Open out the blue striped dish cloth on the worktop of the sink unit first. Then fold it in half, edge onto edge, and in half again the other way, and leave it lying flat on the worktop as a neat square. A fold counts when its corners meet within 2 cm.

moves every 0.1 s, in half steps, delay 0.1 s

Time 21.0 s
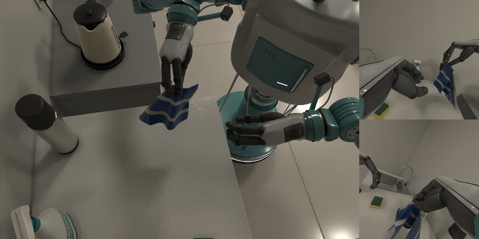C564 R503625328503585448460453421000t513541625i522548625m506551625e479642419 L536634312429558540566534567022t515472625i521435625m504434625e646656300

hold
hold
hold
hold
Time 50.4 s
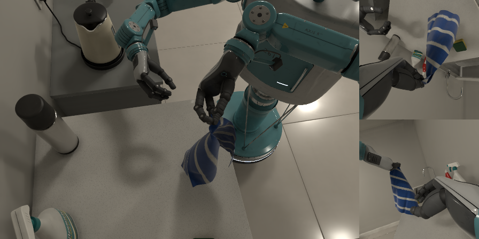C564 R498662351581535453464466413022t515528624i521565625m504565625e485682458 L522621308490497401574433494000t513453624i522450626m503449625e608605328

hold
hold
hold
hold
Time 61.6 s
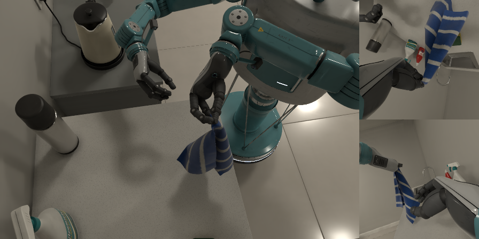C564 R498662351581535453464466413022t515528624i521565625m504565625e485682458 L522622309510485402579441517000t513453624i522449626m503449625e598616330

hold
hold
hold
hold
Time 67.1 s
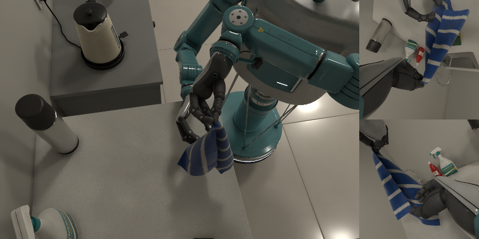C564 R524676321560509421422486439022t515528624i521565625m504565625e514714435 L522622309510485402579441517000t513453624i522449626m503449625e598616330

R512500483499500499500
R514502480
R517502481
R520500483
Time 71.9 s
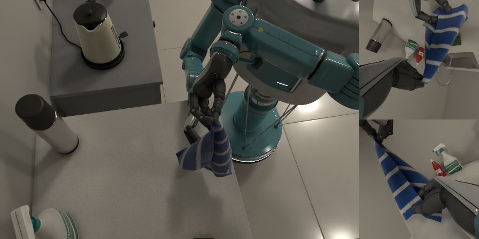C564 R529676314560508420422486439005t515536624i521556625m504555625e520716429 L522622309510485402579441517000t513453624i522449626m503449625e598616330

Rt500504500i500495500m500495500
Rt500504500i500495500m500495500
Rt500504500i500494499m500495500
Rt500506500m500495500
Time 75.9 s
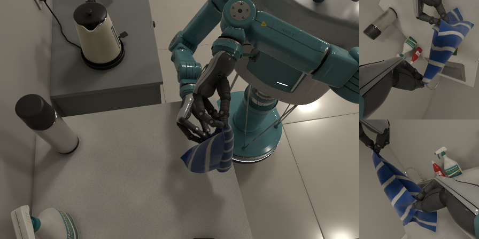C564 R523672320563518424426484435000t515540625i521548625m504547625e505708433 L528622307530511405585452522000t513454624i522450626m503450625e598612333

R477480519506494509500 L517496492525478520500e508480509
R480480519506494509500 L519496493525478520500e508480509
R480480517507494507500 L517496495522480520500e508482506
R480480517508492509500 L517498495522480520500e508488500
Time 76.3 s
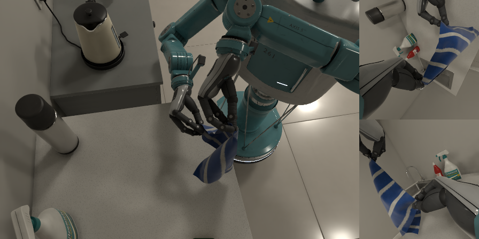C564 R518668324565525428430483431000t515540625i521548625m504547625e496700436 L532622306542532415587460528000t512454624i522450626m503450625e600608335

R481480515508492511500 L518498496524480522500e510486499
R484478515507494513500 L517498497522480523500e514486497
R484476515510494516500 L518498499519480526500i495528484e516488490
R486476514511492517500 L517500500517480526500e521488488
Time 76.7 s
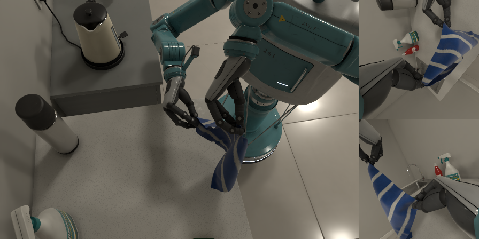C564 R515664328566534433435481426000t515540625i521548625m504547625e489692438 L536623305547552428588469535000t512454624i522450626m503450625e603606334

R484474512512492519500 L518500502517480526500e524486488
R487474513511492520500 L517502503518480527500e527490485
R488474511511492520500 L517502503518480527500
R488474511511492520500 L517502506518482527500
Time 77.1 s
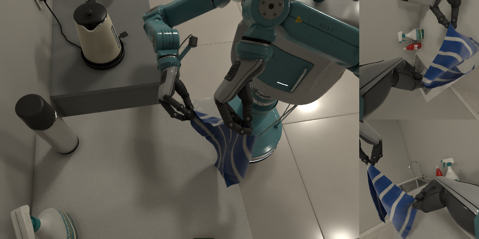C564 R512659331564549440442479421000t515540625i521548625m504547625e483682438 L540624306544569443587482545000t512454624i522450626m503450626e608604330

R488474511512492519500 L518504507518482527500
R488474511512492519500 L517506509518480527500
R490474513511492520500 L515508510517480526500
R488476514511492520500 L515508513517480526500e530496482
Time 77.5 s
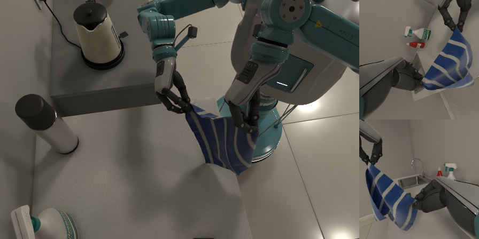C564 R509654333559563449450479416000t515540625i522548625m504547625e480673435 L543625309535584459583493555000t512454624i522450626m503450626e614604325

R488476517511494520500 L515508516516480529500e538488485
R490476518510494521500 L517510520515480530500e539492482
R490476521509492527500 L517516526512482530500
R488476522509492530500 L514520531509484530500
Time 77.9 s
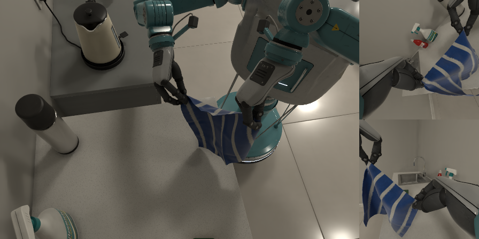C564 R507649337550575457458478412000t515540625i522548625m504546625e478666434 L546628313521594472575503567000t512453624i522450626m503450626e622603321

R487476527508494531500 L515522536508482531500
R488476528508494531500 L513522540509482533500
R490478530509494533500 L513524543508482534500
R488480531509494533500 L512528544506482533500
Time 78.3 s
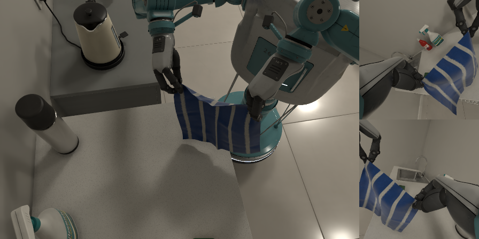C564 R503645343534587464468475409000t515540625i522548625m504546625e476658433 L548633322501598480564515576000t512453624i522450625m503450626e627606316

R488480531506492533500 L511528545508482531500
R488482531508492531500 L509526544509484530500e506502497
R491486522507494524500 L509522536507486524500
R494488517504496518500 L508516526504490518500
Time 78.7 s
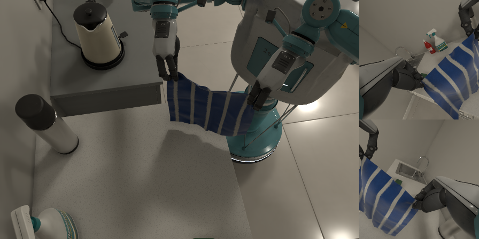C564 R500641350514594470478474406000t515541625i522549625m504547625e476653434 L550639331481597483550524583000t512453624i522450625m503450626e629606315

L503510514504494510500
R497498503501500504500
L499500501500500500500
hold
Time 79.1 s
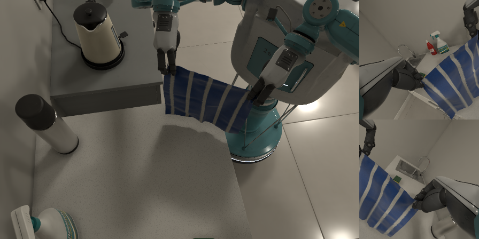C564 R499640352508596472481474405000t514540625i521548625m504547625e476651434 L550640334476596485545525586000t512453624i522450625m503450626e629607315

hold
hold
hold
hold
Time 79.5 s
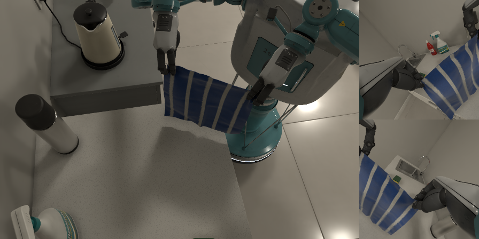C564 R499640352508596472481474405000t514540625i521548625m504547625e476651434 L550640334476596484545526586000t512454624i522450625m503450626e629607315

hold
hold
hold
hold
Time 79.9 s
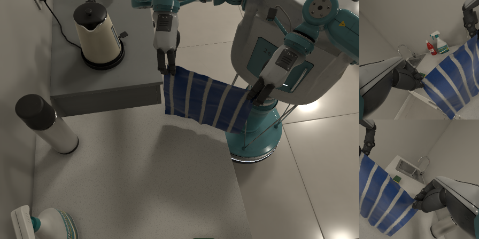C564 R499640352508596472481474405000t515540625i521548625m504547625e476652434 L550640334476596484545526586000t512454624i522450625m503450626e629607315

hold
hold
hold
hold
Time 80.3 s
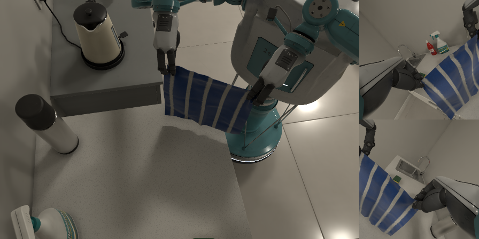C564 R499640352508596472481474405000t515540625i521548625m504547625e476652434 L550640334476596484545526586000t512454624i522450625m503450626e629607315

hold
hold
hold
hold
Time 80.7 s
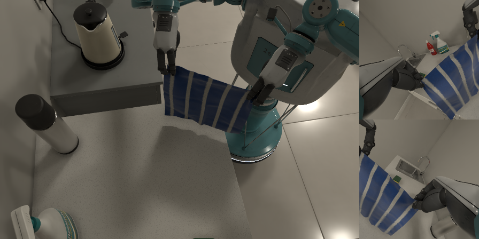C564 R499640352508596472481474405000t515540625i521548625m504547625e476652434 L550640334476596484545526586000t512454624i522450625m503450626e629607315

hold
hold
hold
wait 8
R500510497 L499508496
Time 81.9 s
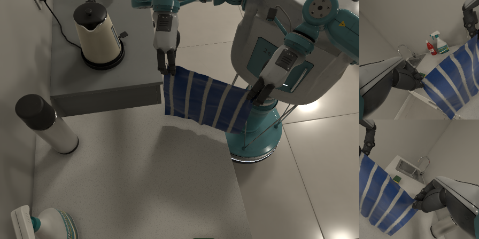C564 R499640352508596472481474405000t515540625i521548625m504547625e476652434 L550640334476596484545526586000t512454624i522450625m503450626e629607315

R499520493501500499500 L499520493
R496530487 L496530487499498501500
R493538479 L493538481
R489546469 L489546472499500499500
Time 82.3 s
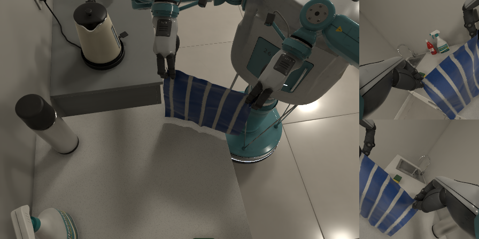C564 R499645350509596472481474405000t515540625i521548625m504547625e476655435 L549645332475595483544526586000t512453624i522450625m503450626e628610313

R487552460 L487552460
R484556452 L482556450
R481558446 L481558446e506536480
R481560443 L481560446e509536480
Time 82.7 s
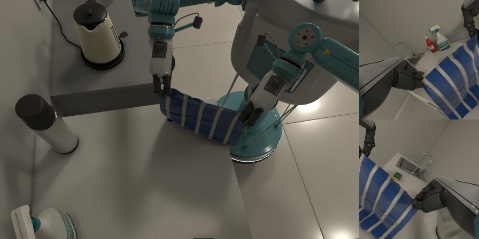C564 R495656341509596473481475405000t515540625i521548625m504547625e477661431 L546656323476596483545526586000t512453624i522450625m503450626e629617309

R481560446e509524480 L483558445e506538483
R481560446e509522480 L481558443e506540483
R481556446e504512490 L481558443e503538486
R483558445e513526468 L481560446
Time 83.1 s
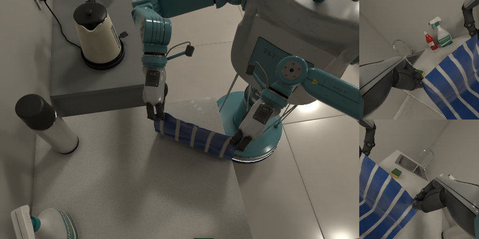C564 R491669329509596473481475405000t515540625i521548625m504547625e479665427 L542669311477596483545526586000t512453624i522450625m503450626e630626306

R480556444501500499500 L481558446501500501500
R481560443504500499500 L481558443504500499500
R480556442506500500500 L480556442506500497500
R480556442507500499500 L480556442509500497500
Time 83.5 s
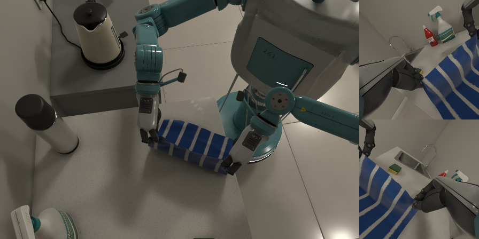C564 R487681317510596475481477405000t515540625i521548625m504547625e483670417 L538681299478596485545524586000t512453624i522450625m503450626e629634303

R480556442509502497500 L480554442509500497500e487530498
R480554442510502499500 L480554442509500497500e484524501
R480552442508500500500 L480554444509500497500e484532501
R482544450506500500500 L484546452507500499500e484532501
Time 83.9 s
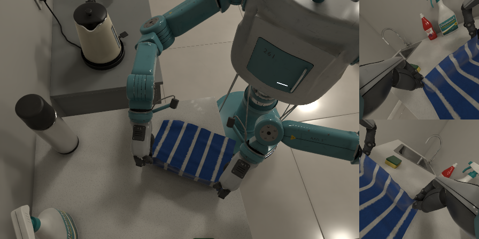C564 R483693305511598482480484403000t515540625i521548625m504547625e489670404 L533693287481598491546517587000t512453624i522450625m503450626e626641303

R485536459506500500500 L487536460506500497500e482522504
R488526464506500500500 L486528466506500497500
R489524469506502500500 L489524469504500499500
R492520474506502500500 L492520474504498499500
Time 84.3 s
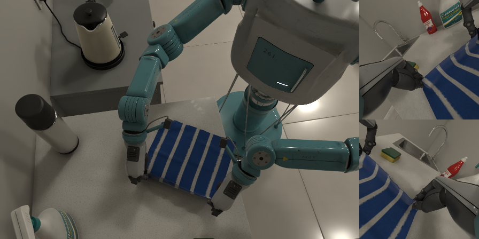C564 R480701296512598487481489402000t515540625i521548625m504547625e496666394 L530701278483598496546511588000t512453624i522450625m503450626e623645304

R493514481 L493514481
L496508493501500499500
R500502497500500500500
hold
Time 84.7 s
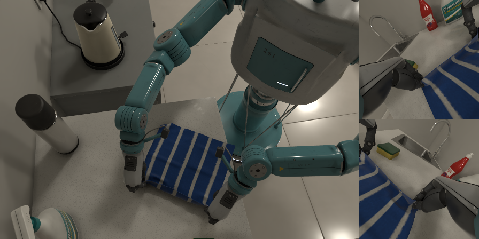C564 R479704293512599489480491402000t515540625i521548625m504547625e499664390 L529704275484599498546509588000t512453624i522450625m503450626e621647305

hold
hold
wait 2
R499498501 L500498500
R501488510 L503488509499500501500
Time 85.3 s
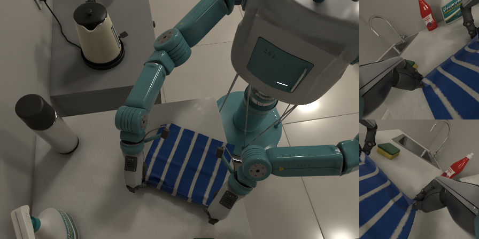C564 R479703293512599489480491402000t515540625i521548625m504547625e499664390 L529703275484599498546509588000t512453624i522450625m503450626e621646305

R505474520497500500500 L507476519
R511460531496500501500 L512460533497500503500
R513450543494500503500 L513448543496500504500
R516442551493500501500 L518442547494500503500e521460496
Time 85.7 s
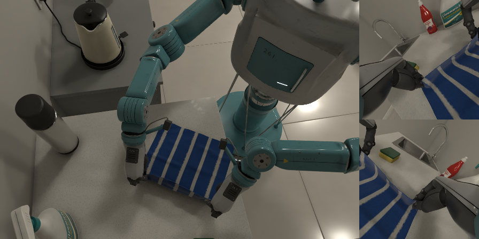C564 R481696299511598486480488403000t515540625i521548625m504547625e492667399 L532695281482598496546513588000t512453624i522450625m503450626e625642304

R517440555493500501500 L519440551494500503500e518458499
R519438557493500501500 L520438558494500503500e520458500
R523434561492498500500 L522434563493500504500
R521432565492498500500 L523434564493500504500
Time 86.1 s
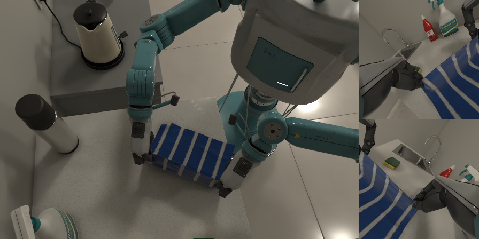C564 R485682311509597479480482404000t515540625i521548625m504547625e485668411 L536682293479597490545519587000t512453624i522450625m503450626e629633304

R521432565492500500500e471482556 L521432565493500504500
R521432565493500501500 L523434567493500501500
R521432565493500501500 L521434565493500501500e503454514
R522434563 L520436564496500501500e501452516
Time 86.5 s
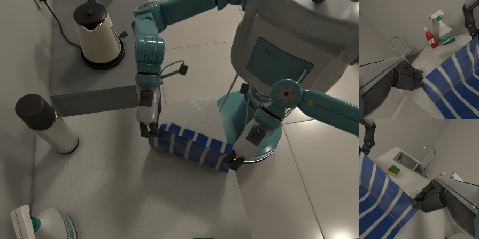C564 R489668325508596473480475405000t515540625i521548625m504547625e479664423 L541668307476596485545525586000t512453624i522450625m503450626e631625306

R520436561499500499500 L519438560e498454518
R520436561499500499500 L517440558500502500500
R517440561 L517442558
R517440561 L516442557
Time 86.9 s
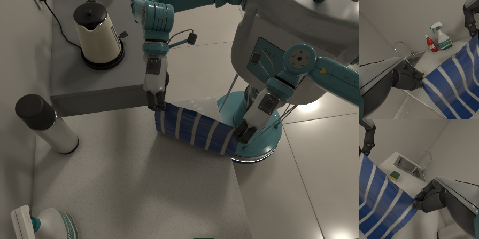C564 R494654338508596471480474406000t515541625i521549625m503547625e477658430 L545655319475595484545526585000t512453624i522450625m503450626e630616309

R519444563501502499500 L515446555500502500500
R520454561501508499500 L512458547500506500500
R520468556500512500500 L509470538500512500500
R520478553500514500500 L508482531500516500500
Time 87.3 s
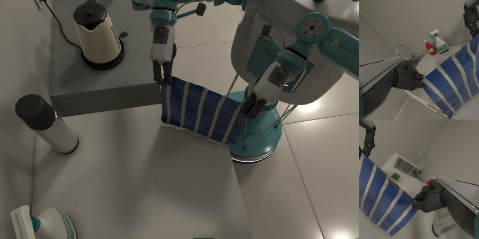C564 R498645351507595471475473407000t515541625i521549625m503547625e475653436 L547645330474595485549526583000t512453624i522450625m503450626e630610313

R519486551501516499500 L508486526500516500500
R519490551501516499500 L507490524500516500500
R519492551501516501500 L505492523500516500500
R516494543501514501500 L504494518501514499500e513496499
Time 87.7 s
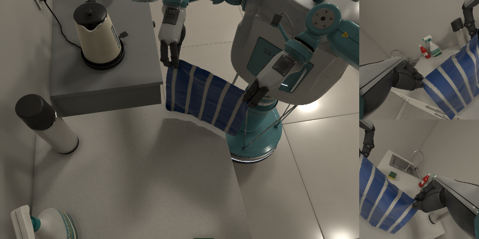C564 R502642362503596471464474410000t515541625i521549625m503547625e475650442 L549643335473595488559527577000t512453624i522450625m503449626e632610312

R512494530501510499500 L503496511501510499500
R505498514 L501498504500506500500
hold
R500500500
